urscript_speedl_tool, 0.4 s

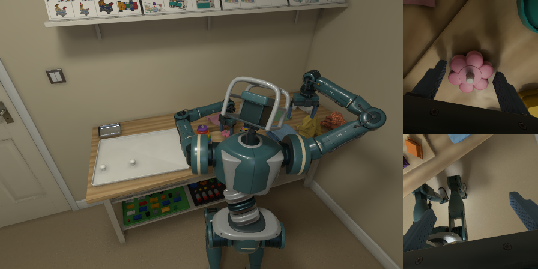R 502 620 1008, 0 100 0, 100 0 -1, 110. L 151 866 1215, 0 100 0, 69 0 -72, 70. Base. Camera 909, -1 59 81, 100 1 0

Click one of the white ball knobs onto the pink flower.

speedl(in_tool([0.000, 0.000, 0.000, 0.00, 0.00, 0.00]), a=5) # right
rq_move(0) # right
speedl(in_tool([0.000, 0.000, -0.072, 0.00, 0.00, 0.00]), a=5) # left
rq_move(92) # left
set_base([0.000, 0.000, 0.000])
